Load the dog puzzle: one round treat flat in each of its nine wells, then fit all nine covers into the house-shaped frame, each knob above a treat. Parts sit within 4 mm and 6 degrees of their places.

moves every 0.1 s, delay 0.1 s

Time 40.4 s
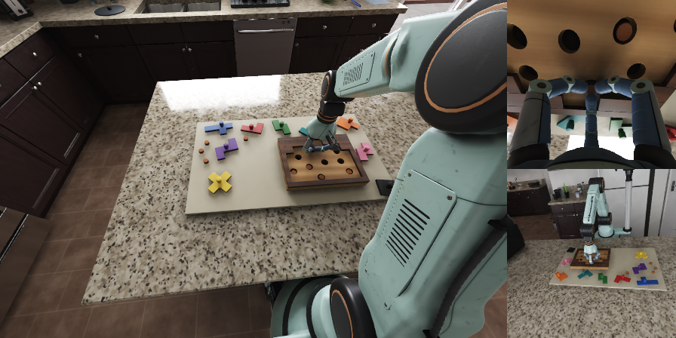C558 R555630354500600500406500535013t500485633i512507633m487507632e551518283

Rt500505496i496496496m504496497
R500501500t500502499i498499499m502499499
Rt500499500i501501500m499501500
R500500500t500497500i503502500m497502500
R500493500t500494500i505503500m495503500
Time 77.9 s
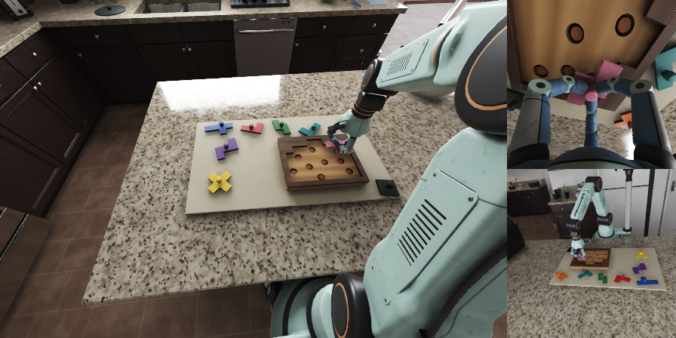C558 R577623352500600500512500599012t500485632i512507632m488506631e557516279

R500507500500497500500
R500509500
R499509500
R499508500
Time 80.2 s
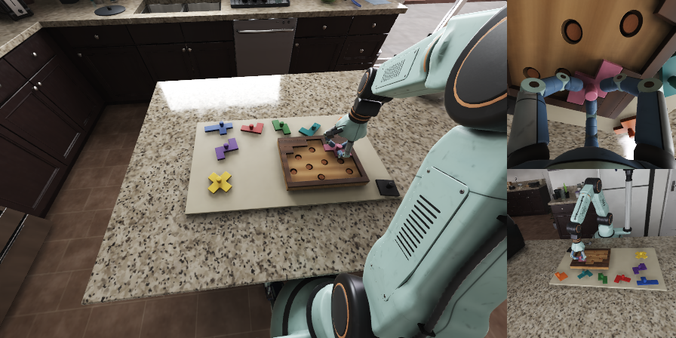C558 R578627353500600500509500600028t500478633i519511632m481511632e558518282

R513485520500503500500
R520491533500505500500
R526497542500505500500
R529500547500505500500
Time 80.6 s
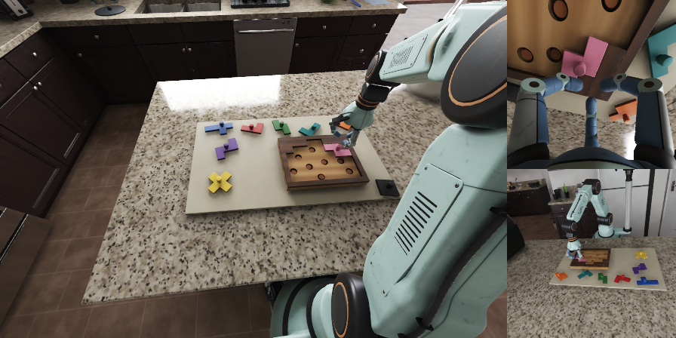C558 R583621362500600500513500599028t500478633i519511632m481511632e561521287

R529500547500505499500
R528500547500505499500
R527500546501505500500
R525504541501505500500
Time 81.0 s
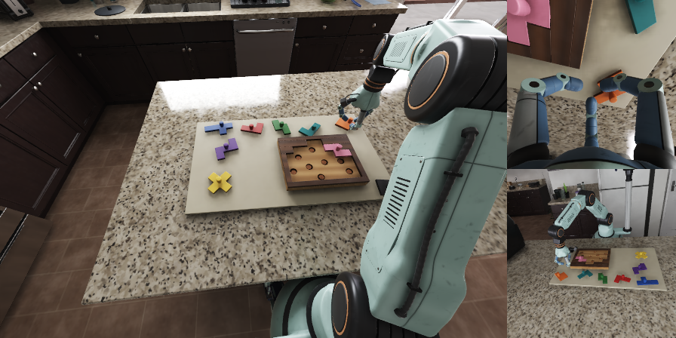C558 R596620382500600499521501598028t500478633i519511632m481511632e569536303

R520510534501504499500
R512514522501503499500
R505514511501502500500
R502509504
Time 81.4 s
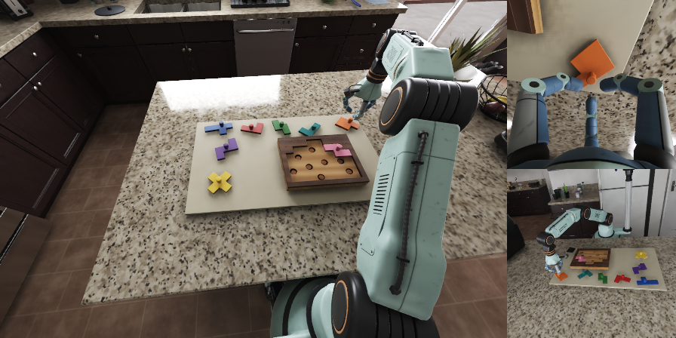C558 R604624396500600499527501596028t500478633i519511632m481511632e576555315

hold
hold
hold
R499503497
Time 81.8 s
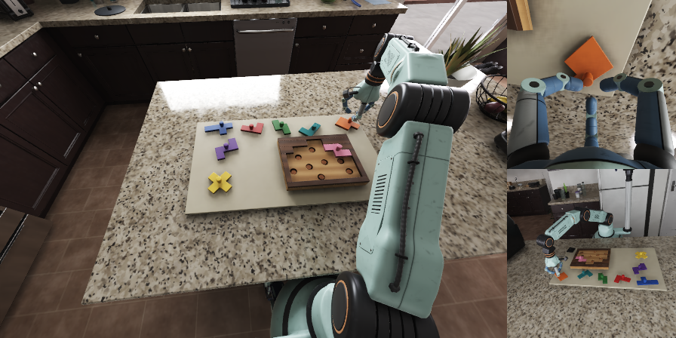C558 R605626398500600500528500596028t500478633i519511632m481511632e576557316

R498507493
R499510494
R501511498
R502511500
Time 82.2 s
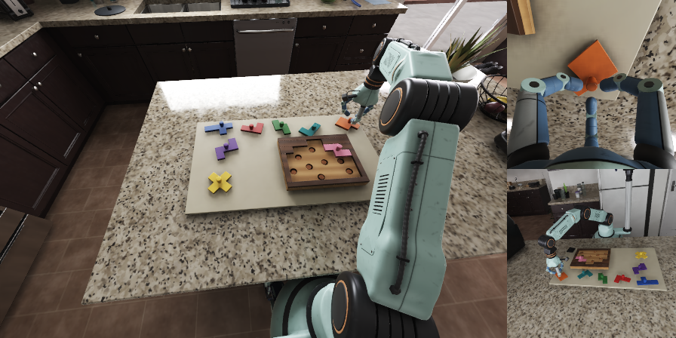C558 R604629396500600500527500596028t500478633i519511632m481511632e576554315

R501510500
R500506500
hold
hold
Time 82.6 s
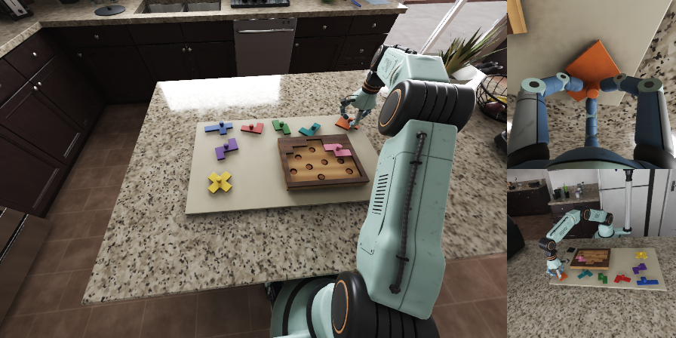C558 R605633396500600500527500596028t500478633i519511632m481511632e576555315

R500501500t500506500i496498500m504498500
hold
Rt500506500i496498500m504498500
Rt500504500i496497500m504498500
Rt500504500i496497500m504498500
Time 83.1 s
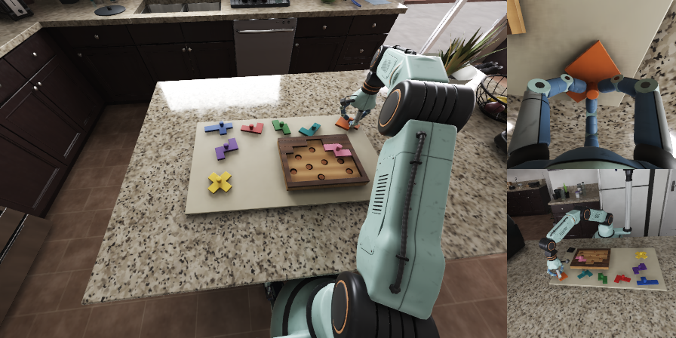C558 R605633396500600500527500596019t500483633i516509632m485509632e576555315

Rt500498500i501500500m504498500
Rm504498500
R500500500t500503498i496497497m503498498
R499494500500501500500t500509495i488493493m508495493
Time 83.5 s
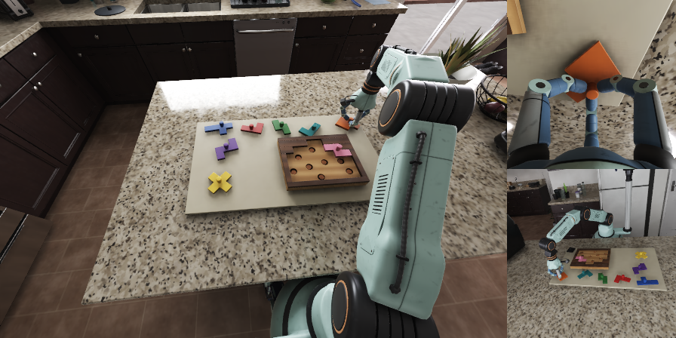C558 R605633396500600500527500596016t500483633i515509633m488507633e576555315

R499486500500503500500t500512493i485492490m511494490
R497479498500512500500t500510494i487492491m511494492
R493476495500521500500
R486477488500528500500i487492491m511494492
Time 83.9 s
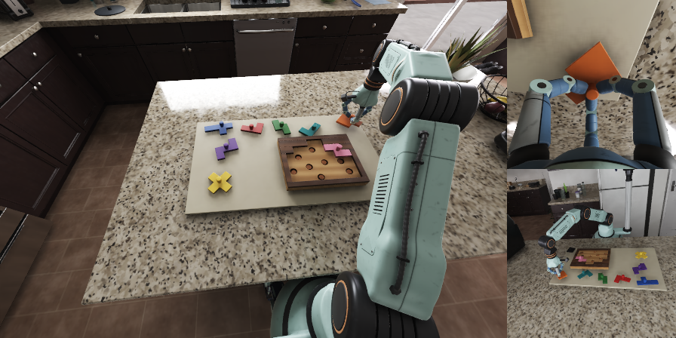C558 R604628395500600500536500593012t500486632i513508632m490506631e575553314

R479481482500533500500t500511493i485491489m513493491
R475487479500535500500t500512492i484490488m514493489
R473492478500536500500t500513491i483489486m515492488
R472495477499535500500i483489487
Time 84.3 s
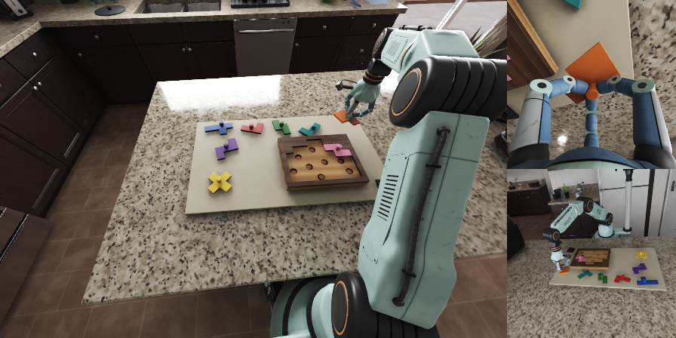C558 R596620388500600500575500566011t500486632i513508632m490506631e570540307

R471497477499535501500
R471499477500535501500
R472501477500535500500
R472501476499536500500
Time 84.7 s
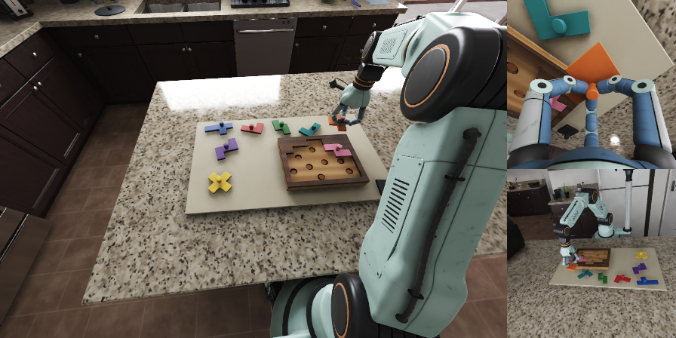C558 R583619378500600500598500518011t500486632i513508632m490506631e563529298

R472500476499536500500
R472499477500535500500
R472499477500535500500m514493489
R472499477500536501500
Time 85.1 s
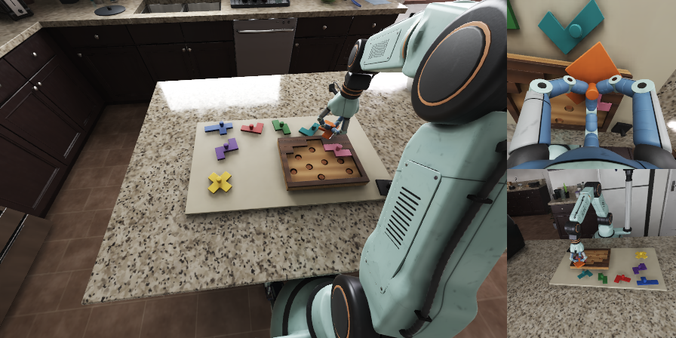C558 R571619368500600500594500465011t500486632i513508632m490506631e557522289

R473500478500535501500
R476502479499531500500
R480505482499527500500
R487509489500520501500
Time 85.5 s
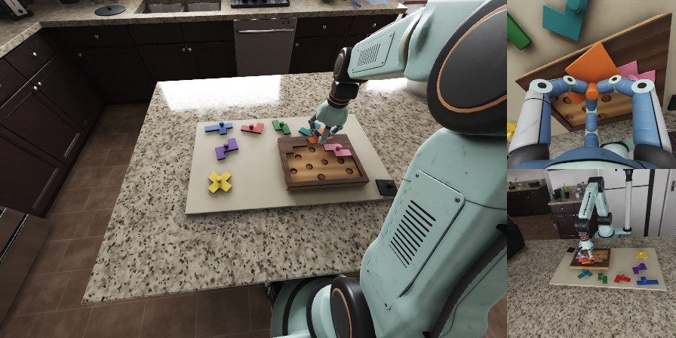C558 R559619358500600500564500423011t500486632i513508632m490506631e552517281

R494510495500514501500
R498506499500507500500t500511492i484490488m513494491
Rt500509494i487492491m510496494
R500500499
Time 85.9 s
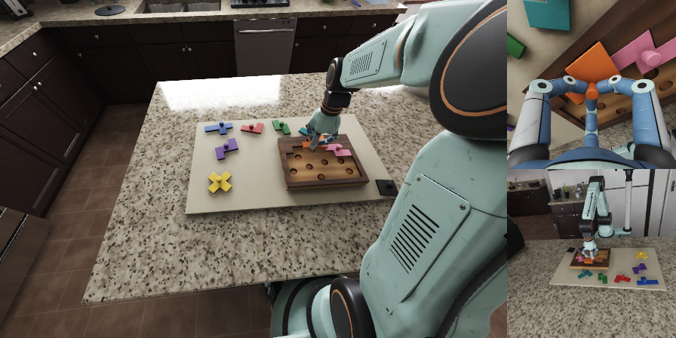C558 R555623354500600500545500411011t500486632i513508632m490506631e551516279

hold
hold
R499504499500499500500
R498507498500498500500
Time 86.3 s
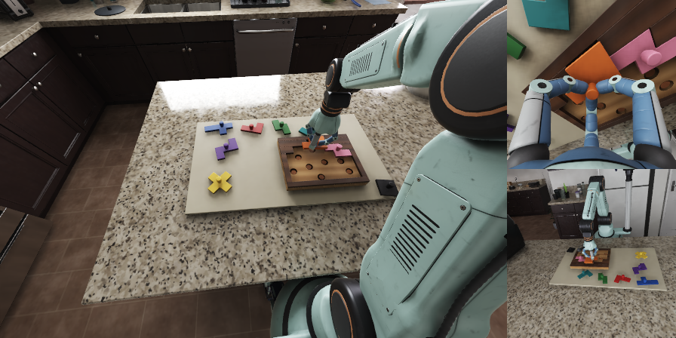C558 R555623354500600500545500411012t500486632i513508632m490506631e551516279

R498505499
hold
hold
hold
R500503499
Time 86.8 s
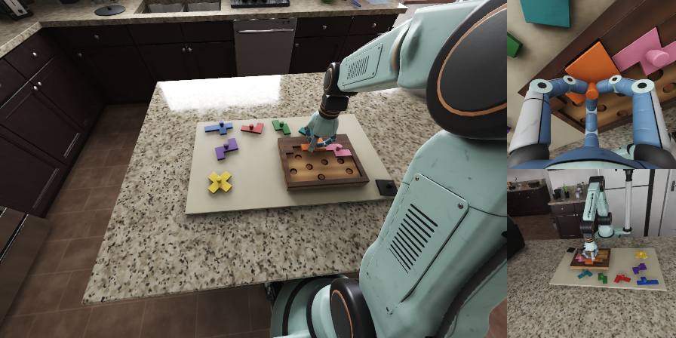C558 R555625354500600500546500411012t500486632i513508632m490506631e551516280

R500506499500499500500
R500507500
R500506501
R500504501
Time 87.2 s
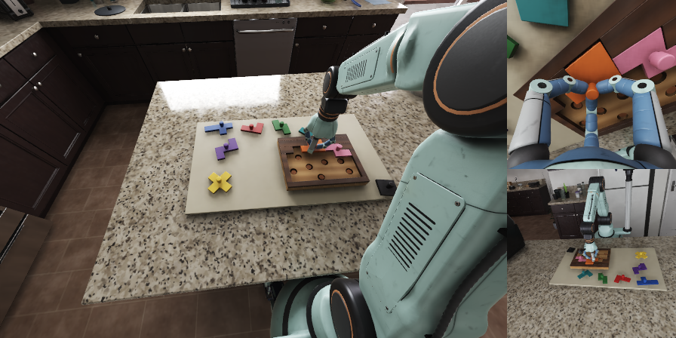C558 R555627354500600500547500412012t500486632i513509632m490506631e551517281

R500503501
hold
Rt500510493i485491488m512495492
Rt500511493i484490487m514495491
Rt500512491i482489485m515494489
Rt500509494i486491490m512495492
Rt500503498i495497497m504498498
R501500500t500499500i501500500m499500500
Rt500497500i502501500m497501500
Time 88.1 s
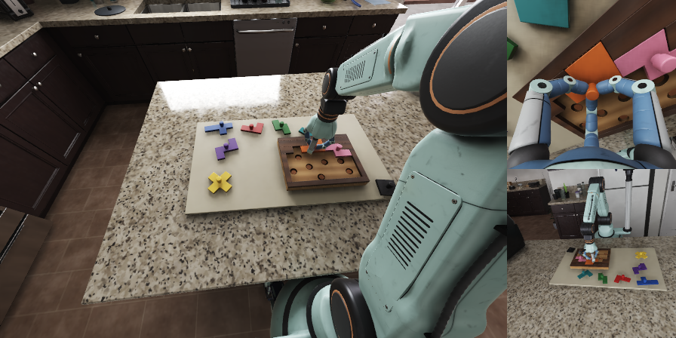C558 R555628354500600500547500412012t500486632i513509632m489506632e551517282

Rt500495500i504502500m496502500
Rt500493501i506503500m493505500
Rt500494500
Rt500497500i502500500
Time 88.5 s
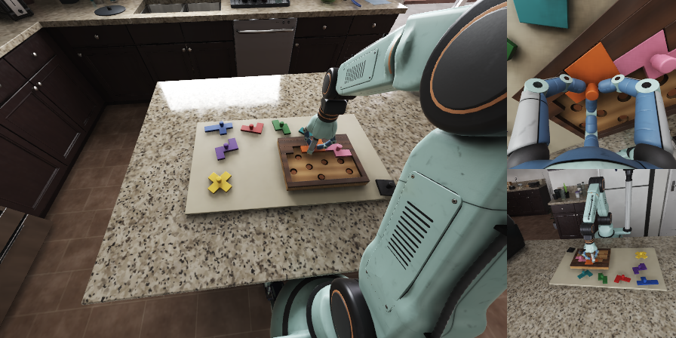C558 R555628354500600500547500412022t500481632i517511632m485509632e551517282

R500499500m498501501
R500492500
R498485501500497500500
R492483505500489500500
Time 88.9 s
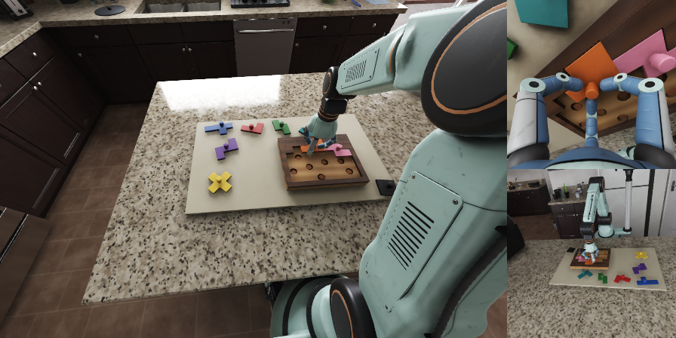C558 R555626354500600500547500412029t500478632i519511632m481512633e551517281

R484484510500480500500
R475489516500473500500
R468495519500469500500
R464499519499468500500
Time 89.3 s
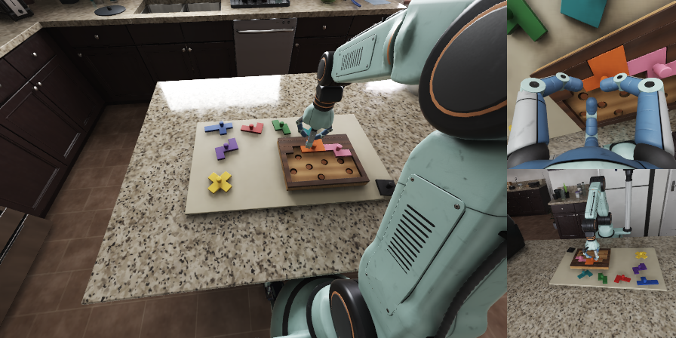C558 R548620358500600500569500428029t500478632i519511632m480512633e549517281

R463501518500467500500
R463501520500467501500
R464501520500467501500
R465501520500467501500
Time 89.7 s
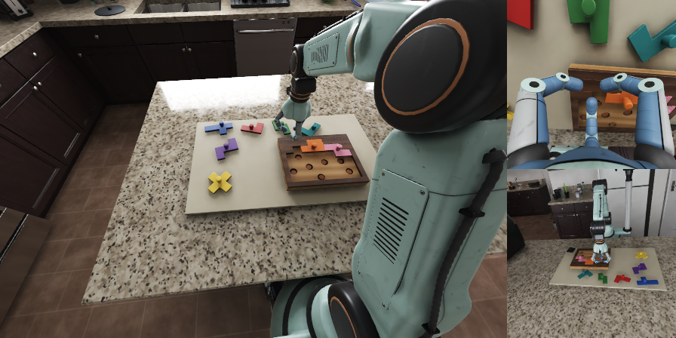C558 R532620367500600499596499471029t500478632i519511632m480512633e544522289

R466500519501468500500
R465500520501468500500
R464501521500467501500
R465503521500467501500
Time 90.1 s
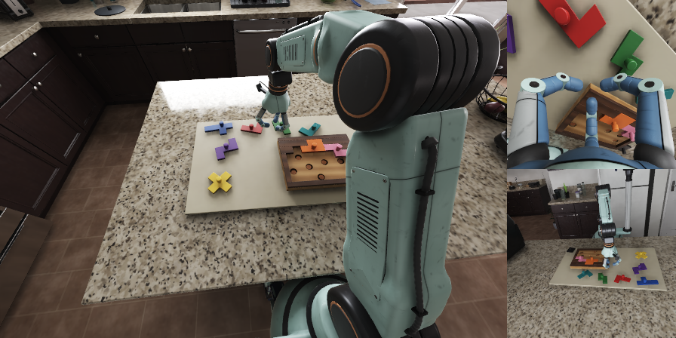C558 R516620376501600500598499521029t500478632i519511632m480512633e537529296

R465505520500468501500
R469508516500471500500
R476511513501475500500
R486513508501481501500
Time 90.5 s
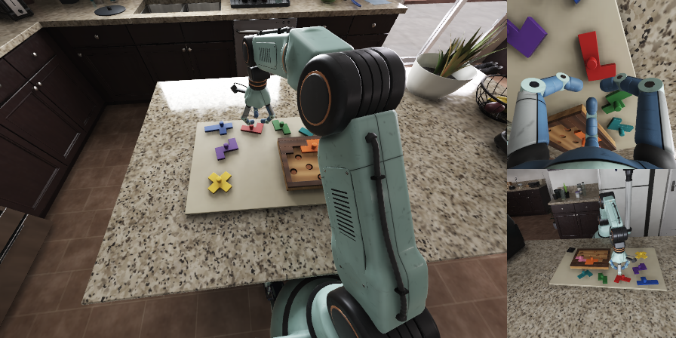C558 R501622384501600499577500564029t500478632i519511632m480512633e530539305

R494512503500487501500
R498507501500493500500
hold
hold
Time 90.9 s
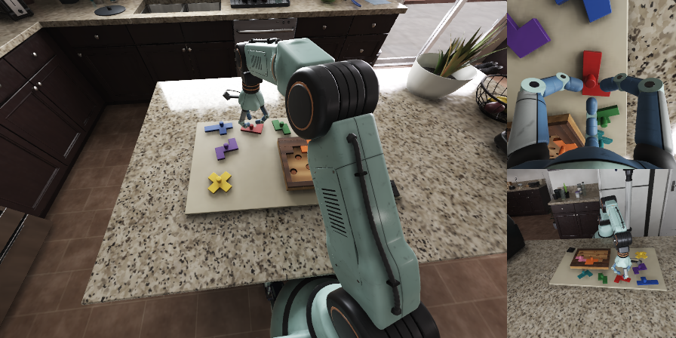C558 R497626386500600500561500579029t500478632i519511632m480512633e527544307

R500500500
R500501500
R499508499
R499514497
R500514498
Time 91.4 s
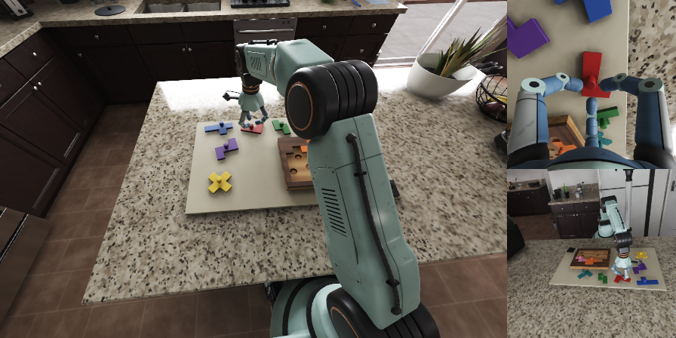C558 R497628386500600500561500579029t500478632i519511632m480512633e527544308

R500512500
R500507500
hold
hold
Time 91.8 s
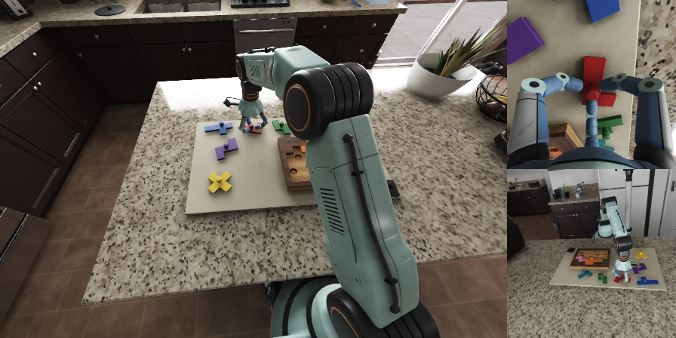C558 R497633385501600500561500579029t500478632i519511632m480512633e527545308

R500500500t500505501i496498501m504497500
R500501501
Rt500505500i496498500m505497500
Rt500504500i495497500m505497500
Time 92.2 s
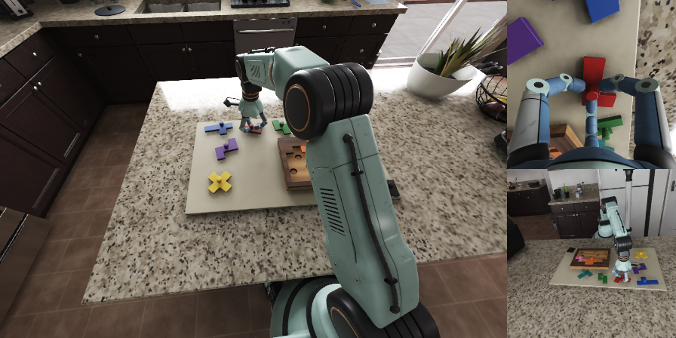C558 R497633386501600500561500579021t500482633i516510633m484509633e527545308

Rt500504500m505497500
Rt500504500i496497500m505497500
Rt500501498i497498497m504498497
R500499500t500506495i490494492m510494492
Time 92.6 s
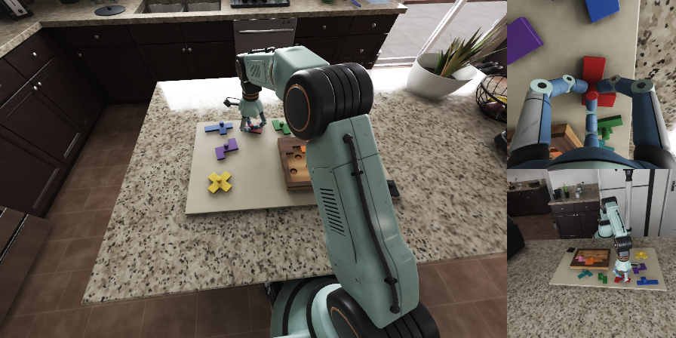C558 R497633386500600500561500579014t500485634i513508634m487507634e527545308

R500493500500501500500t500511491i484491486m516491486
R501484499500502500500t500512491i483491486m517491485
R504476494500507500500i484491488m516491487
R509473487500514500500t500511493
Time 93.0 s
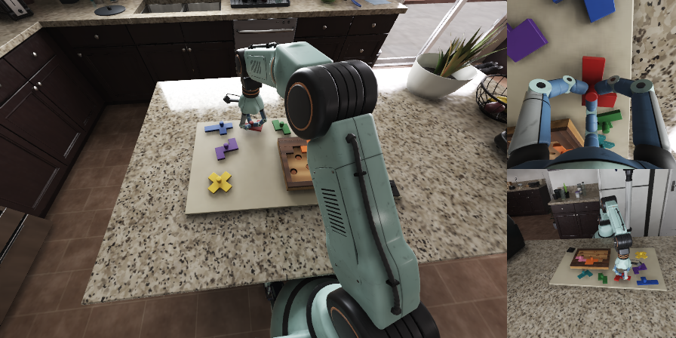C558 R497628385500600500563500577012t500486631i512507631m488507631e527544307

R516476477500520500500
R521483467500522500500
R525489462500524500500
R526494461499524500500
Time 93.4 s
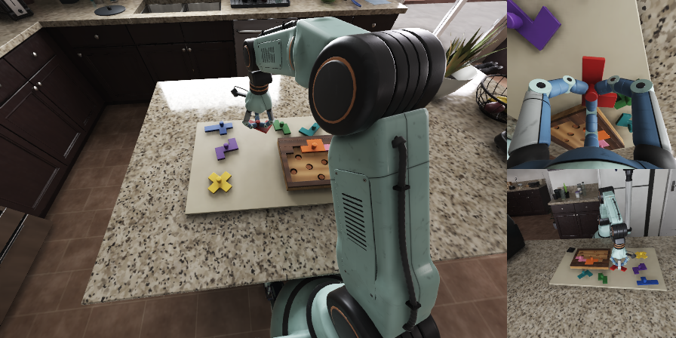C558 R505619374500600501584500555012t500486631i512507631m488507632e532531298

R528497460499524500500
R529500460499524500500
R529501459499524500500
R529501458499524500500
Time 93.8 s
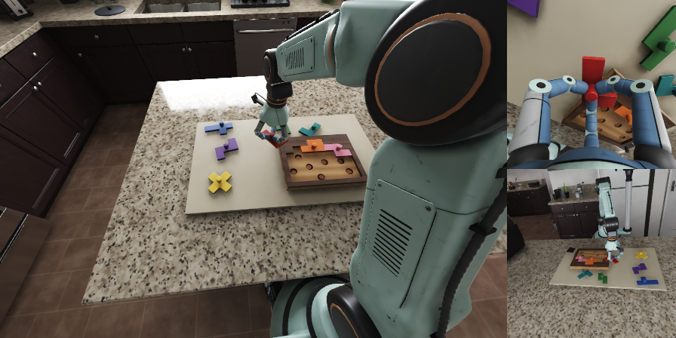C558 R517619356500600500598500520012t500486631i512507631m488507632e540519283

R528500458499523499500
R527500459499523499500
R525502464499521499500
R520505470499517500500
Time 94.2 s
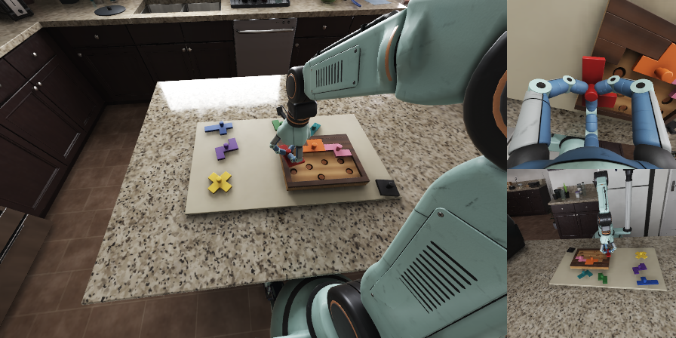C558 R530619338500600500599500484012t500486631i512507631m488507632e546511268

R513508481500513500500
R507510490500509499500
R503508496499505499500
R501503499
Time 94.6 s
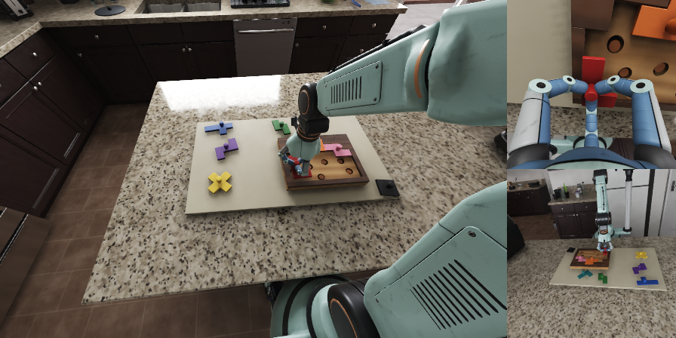C558 R535623330500600500594500467012t500486631i512507631m488507631e548509261

hold
hold
R500504501500502500500
R500509503500504500500
R500510503
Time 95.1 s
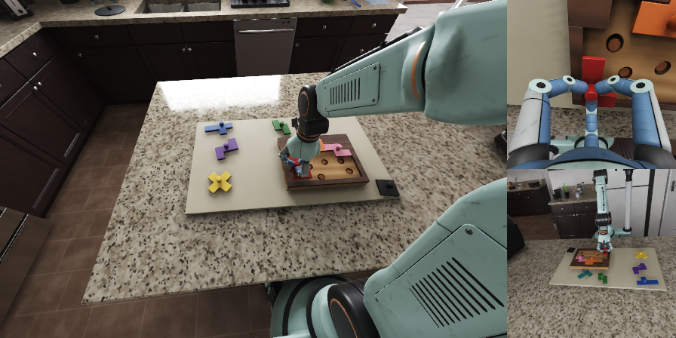C558 R535624330500600500594500465012t500486631i512507631m488507631e548509262

R500509501
R499506498
R498504497
R498501498i485491489m515490488
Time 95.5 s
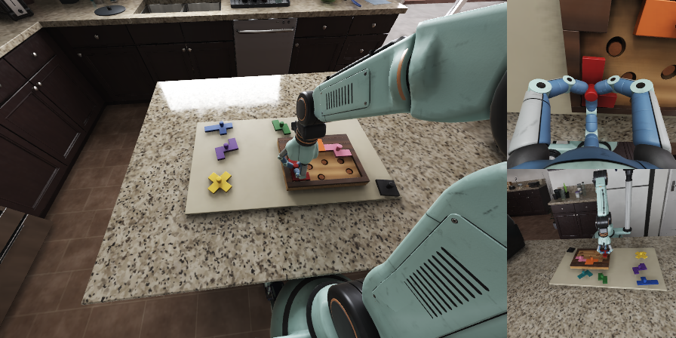C558 R535628331500600500593500463012t500486631i512507631m488507631e547510265

hold
R500500500
hold
Rt500509495i488493492m512492491
